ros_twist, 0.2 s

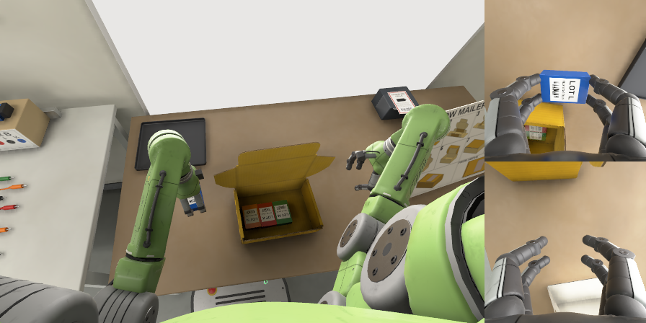R 370 -412 849, 0 17 -99, 100 1 0, 53, tips 18 -34 147, 18 35 146, -18 35 146, -18 -35 147. L 378 100 840, 0 -3 -100, 99 17 -1, 68, tips 19 41 146, 18 -43 146, -18 -44 146, -18 40 146. Base. Camera 98 -10 1508, 49 -7 -87, -13 -99 0

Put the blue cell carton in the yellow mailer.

right_twist: {linear: {x: 0.000, y: 0.000, z: 0.000}, angular: {x: 0.00, y: 0.00, z: 0.00}}
right_gripper: {position: 0.053}
right_thumb: {thumb_x: 0.000, thumb_y: 0.000, thumb_z: 0.000}
right_index: {index_x: 0.000, index_y: 0.000, index_z: 0.000}
right_middle: {middle_x: 0.000, middle_y: 0.000, middle_z: 0.000}
right_ring: {ring_x: 0.000, ring_y: 0.000, ring_z: 0.000}
left_twist: {linear: {x: -0.105, y: -0.072, z: 0.020}, angular: {x: 0.09, y: 0.00, z: -0.29}}
left_gripper: {position: 0.053}
left_thumb: {thumb_x: 0.000, thumb_y: 0.000, thumb_z: 0.000}
left_index: {index_x: 0.000, index_y: 0.000, index_z: 0.000}
left_middle: {middle_x: 0.000, middle_y: 0.000, middle_z: 0.000}
left_ring: {ring_x: 0.000, ring_y: 0.000, ring_z: 0.000}
cmd_vel: {linear: {x: 0.000, y: 0.000}, angular: {z: 0.00}}
